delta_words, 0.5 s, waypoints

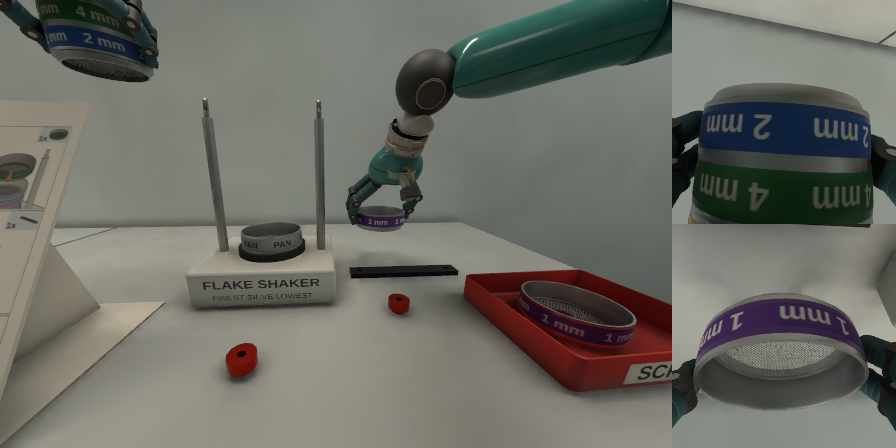R 88 94 450, -10 82 56, -99 -1 -17, 92, tips 0 -57 146, 12 52 146, -12 53 147. L -313 -155 349, -22 49 85, -96 2 -27, 92, tips 0 56 146, 12 -54 147, -12 -53 147. Base. Head -16 14. Camera 201, 0 25 97, 100 0 0

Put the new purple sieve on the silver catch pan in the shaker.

R left 48 up 20 near 114 cw 2 close 15t500526499i500479499m500479499 L up 1 near 1 close 15t500472498i500524499m500522499 B500500500 E501500
